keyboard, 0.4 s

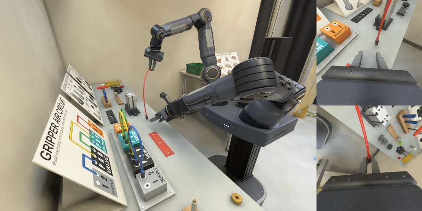R -51 181 970, -23 92 32, -90 -32 29, 12. L -36 409 706, -67 59 46, 57 0 82, 40. Base. Camera 468, -2 42 91, 100 4 0

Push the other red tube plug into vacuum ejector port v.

R> d1 w1 x12
